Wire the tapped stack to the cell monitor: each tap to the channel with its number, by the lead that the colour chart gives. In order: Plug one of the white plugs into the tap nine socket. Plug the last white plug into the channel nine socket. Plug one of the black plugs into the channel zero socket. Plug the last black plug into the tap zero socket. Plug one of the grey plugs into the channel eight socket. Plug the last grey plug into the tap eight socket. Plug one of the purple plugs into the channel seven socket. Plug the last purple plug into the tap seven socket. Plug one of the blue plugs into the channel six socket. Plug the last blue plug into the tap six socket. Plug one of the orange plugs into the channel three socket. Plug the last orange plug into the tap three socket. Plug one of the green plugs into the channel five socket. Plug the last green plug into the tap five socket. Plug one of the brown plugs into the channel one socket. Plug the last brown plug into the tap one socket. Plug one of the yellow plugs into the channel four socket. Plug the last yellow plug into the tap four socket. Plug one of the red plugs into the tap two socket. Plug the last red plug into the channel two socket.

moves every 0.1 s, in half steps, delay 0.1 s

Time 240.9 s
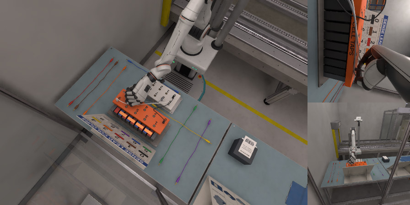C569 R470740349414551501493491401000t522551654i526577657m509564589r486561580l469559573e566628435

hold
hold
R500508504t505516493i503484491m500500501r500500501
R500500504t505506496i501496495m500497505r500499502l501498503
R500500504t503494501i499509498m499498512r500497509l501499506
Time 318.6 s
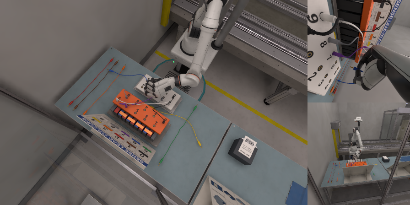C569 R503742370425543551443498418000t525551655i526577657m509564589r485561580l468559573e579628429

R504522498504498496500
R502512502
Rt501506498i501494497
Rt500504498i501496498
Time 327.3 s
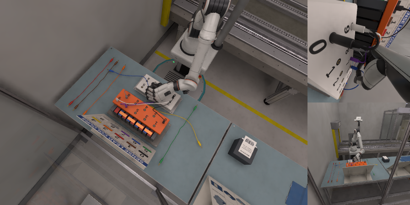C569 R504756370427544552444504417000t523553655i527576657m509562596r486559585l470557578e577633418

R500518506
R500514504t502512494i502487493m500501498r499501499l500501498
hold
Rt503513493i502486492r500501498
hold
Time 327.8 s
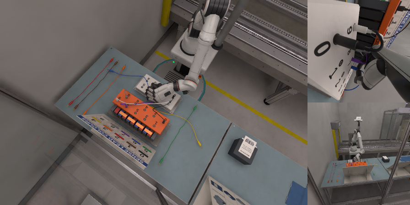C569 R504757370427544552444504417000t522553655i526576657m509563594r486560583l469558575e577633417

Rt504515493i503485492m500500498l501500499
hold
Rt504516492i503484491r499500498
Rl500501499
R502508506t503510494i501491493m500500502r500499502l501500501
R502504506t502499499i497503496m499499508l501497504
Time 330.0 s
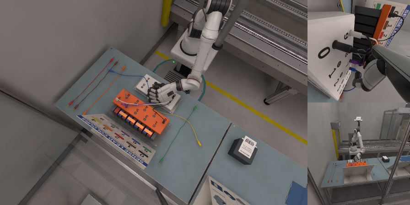C569 R509754368425546548447502415013t524543655i524591657m509562605r486557593l469555584e579632420

R484476512460530491500
R470484522458536491500
R462490529462538491500
R458492531464540494500
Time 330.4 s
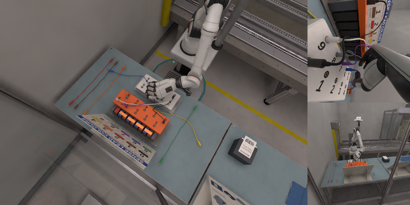C569 R507751369437563546431482430013t524543655i524591657m509562605r486557593l469555584e579629427

R458494531464540496500
R458494531464540498500
R458494533464540500500
R456498535466542500500
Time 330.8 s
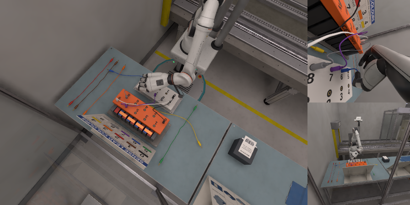C569 R499750376454578542413470461013t524543655i524591657m509562605r486557593l469555584e576628430

R456498537466542502500
R456498537468542502500
R455498539468544504500
R455500539468544504500
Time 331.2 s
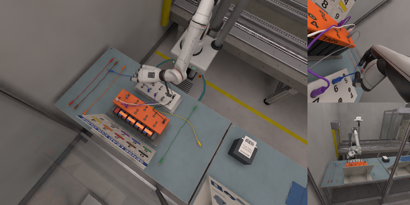C569 R490750383466589532406465498013t524543655i524591657m509562605r486557593l469555584e572627432

R456502537468544506500
R456502537470544508500
R455502539470544508500
R455502539470544508500
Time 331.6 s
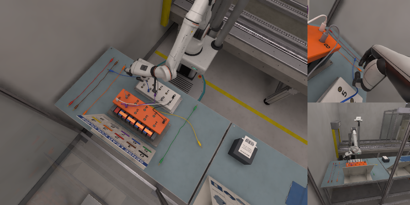C569 R480751390472594519414467538013t524543655i524591657m509562605r486557593l469555584e568628432

R457504539472544510500
R458504537472544512500
R457504539472546512500
R457504539472546512500
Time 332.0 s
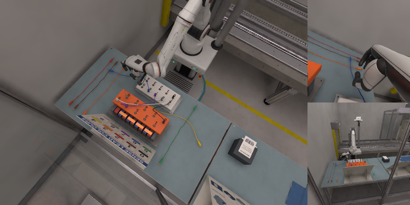C569 R471752398470595506434474571013t524543655i524591657m509562605r486557593l469555584e563629433

R457508539474546512500
R458508537476546512500
R456510535476546514500
R458514533478542514500
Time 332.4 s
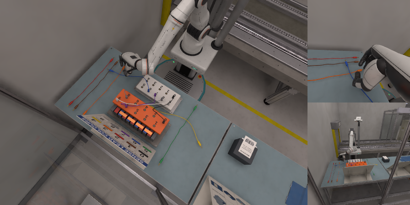C569 R460754407461592498469489595013t524543655i524591657m509562605r486557593l469555584e555632432

R462524529482538510500
R468528524488530508500
R478526514494518504500
R490522506
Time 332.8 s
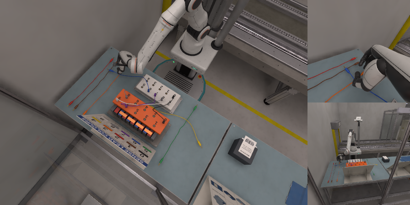C569 R452758412454589497494500600013t524543655i524591657m509562605r486557593l469555584e548636430

R498512502
R500502502502500500500
R502498502
hold
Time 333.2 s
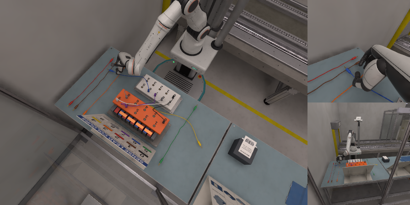C569 R450761413454589498497500600013t524543655i524591657m509562605r486557593l469555584e545638428

hold
hold
R496502500
R488506500
R476512502500502500500
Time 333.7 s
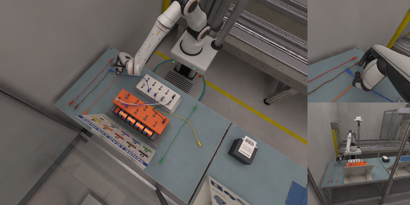C569 R449762413454589499497500600013t524543655i524591657m509562605r486557593l469555584e545638428

R466518502498504500500
R462532501500508500500
R462540501500510500500
R476542502
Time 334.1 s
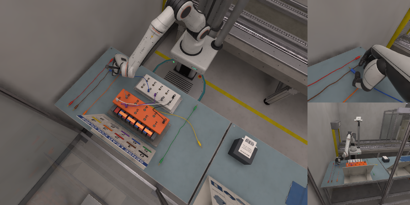C569 R442768413455589501501499600013t524543655i524591657m509562605r486557593l469555584e539643425

R490536502500504502500
R500526502
R502518500
R502512500
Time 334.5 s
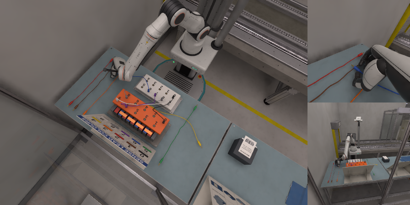C569 R439775413454589503504499600013t524543655i524591657m509562605r486557593l469555584e533649422

R502508500
R502506502
hold
hold
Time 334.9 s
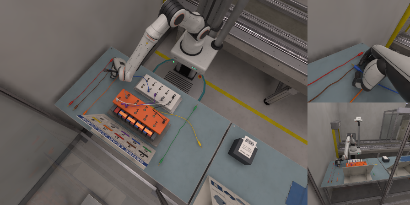C569 R439776413454589502504499600012t525543654i525591656m509562605r486557593l469555584e532650422

Rt500503500i501495500
hold
Ri500495500
Rt499503500i500495500
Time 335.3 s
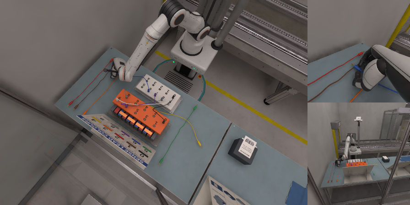C569 R439776413454589502504500600009t525544654i525587656m509562605r486557593l469555584e532650422

hold
Rt499504500i500495500
Ri500495500
Rt500504500i501495500
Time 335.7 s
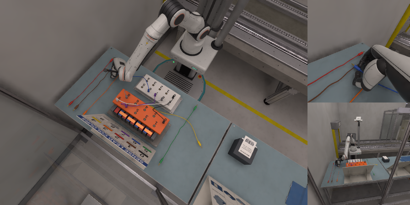C569 R439776413454589502504500600006t525546654i525583657m509562605r486557593l469555584e532650422

Rt500504500i501495500
Rt499500500i500499500
Rt499503500i500498499m500500499
Rt500505498i501495497m500500496r500500496l501501497
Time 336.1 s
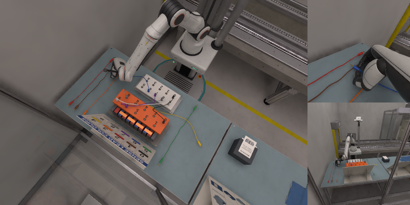C569 R439776413454589502504500600003t525547654i526580657m509562605r486557593l469555584e532650422

Rt500507498i501494497m500500495l501501496
Rm500500495r500500496
R502500504m500500496r500500496l501501496
R504492504m500500496r500500496
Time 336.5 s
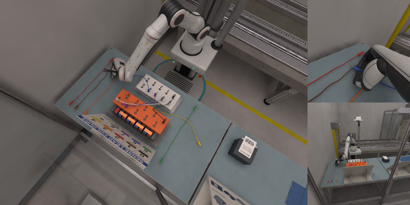C569 R439777413454589502504500600001t525548654i526578656m509562599r486557589l470556580e532650422

R508484506t500506498i501495498m500500496r500501496l501501497
R512476506502498500500t501505499m500500496r500501496l500501497
R522466504508492498500t500503499i500497499m500500496r500501496l500501497
R540456501516484496500i500498499m500501497r499501498
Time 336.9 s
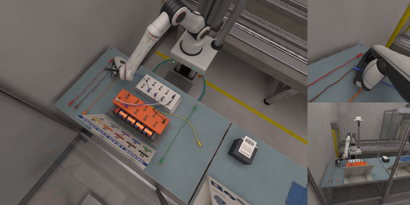C569 R441773414454589503503498600000t524549654i527578656m509562594r486558584l470558576e534648423

R554448491526474496500t501503499m500501500r499502499
R560450481534468496500t501504499i501497498
R560456473540464497500i501496498m500500499
R556460469542462495500t501505499i501495498r500501498l500501499
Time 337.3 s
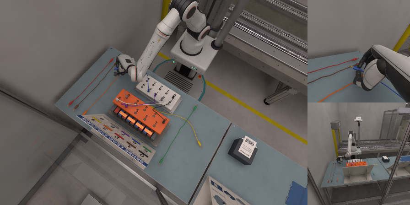C569 R454761411456589514478475594001t524549654i526578656m509563593r486560582l470558575e546640422

R550462465542462495500t501505498m500501497
R546464463540462495500t501506498i501494497r500501498l500501498
R547468461540462495500
R543470459540462495500t501506498i501493497m500500499
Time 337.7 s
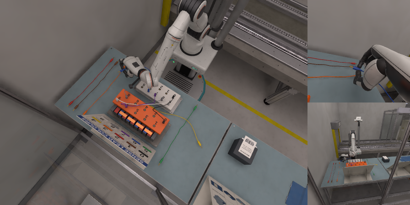C569 R463754404454585526454453575001t524549654i526578657m509564590r486560580l469559573e552639419

R541470457542462495500r500501499
R541470455542462495500
R539470455540462495500
R537470454540460495500
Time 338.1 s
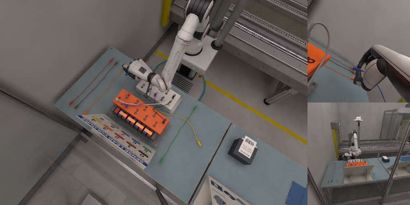C569 R472747395449577537435437541000t524549654i526578657m509564589r486561580l469559572e559637417

R535472456538460495500
R533470454538460495500
R531472452538462495500
R531472452538462495500
